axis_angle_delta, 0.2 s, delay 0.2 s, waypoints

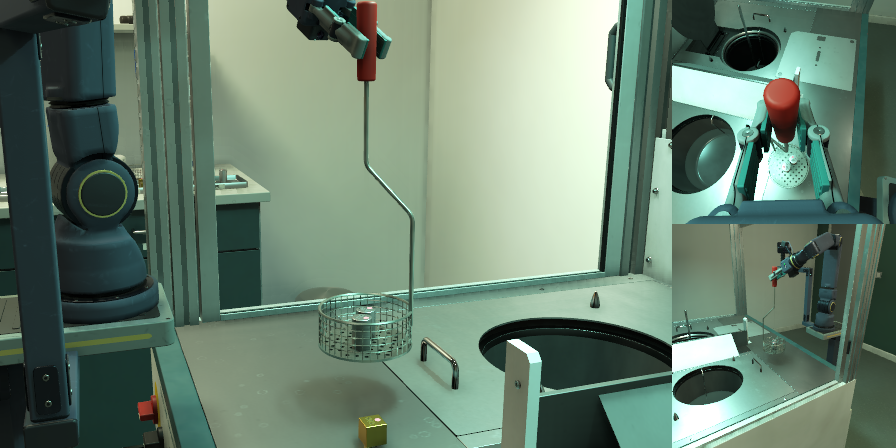R 425 -44 441, 24 -83 -50, -96 -28 0, 22. Camera 107 -867 425, 31 92 -22, 95 -32 0

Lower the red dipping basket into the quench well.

position: 5.8 0.5 0.2; rotation: 0.00 0.00 1.00 2.5; gripper: 0.0
